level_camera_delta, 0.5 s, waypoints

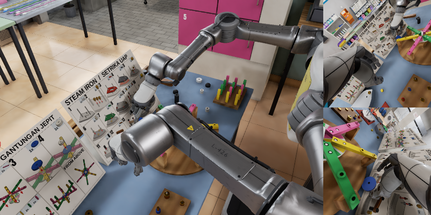R -96 723 786, -18 98 10, -54 -2 -84, 47, tips 12 8 134, 17 95 135, 7 47 80, -11 44 71. L -91 560 412, 0 100 0, 61 0 -79, 32, tips 15 -27 134, 25 -75 135, 7 -75 135, -11 -44 71. Base. Camera 804, -1 66 76, 100 2 0

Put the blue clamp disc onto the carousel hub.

R492544504498497501502t500499500i500500501m499500501r500500500 L500500500500500500499t500501500i500501500m500500500r500500500 B500500500
